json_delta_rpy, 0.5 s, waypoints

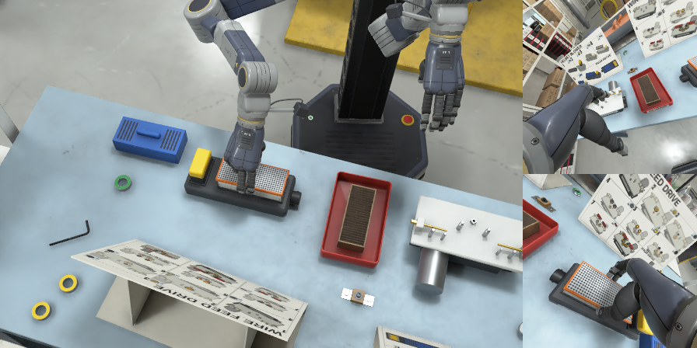R 552 -356 952, -1 1 -100, 97 -24 -1, 62, tips 15 8 125, 24 85 125, 6 85 125, -10 43 56, -22 41 51. L 476 -4 1141, 0 0 -100, -100 0 0, 96, tips 15 12 123, 21 -106 124, 4 -106 125, -13 -107 122, -28 -104 102. Camera 1210 -299 2165, -48 -3 -88, -4 100 -1

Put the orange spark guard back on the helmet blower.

{"right": {"position": {"x": -0.6, "y": 1.1, "z": -5.1}, "rotation": {"roll": 0.0, "pitch": 0.0, "yaw": 0.4}, "grip": 0.49, "thumb": {"thumb_x": 1.1, "thumb_y": 17.9, "thumb_z": -1.6}, "index": {"index_x": -0.3, "index_y": -9.3, "index_z": -0.9}, "middle": {"middle_x": -0.2, "middle_y": -8.5, "middle_z": -1.6}, "ring": {"ring_x": 0.3, "ring_y": -0.5, "ring_z": 0.1}, "little": {"little_x": 0.8, "little_y": -1.0, "little_z": 0.8}}, "left": {"position": {"x": 0.4, "y": 0.1, "z": -0.1}}}
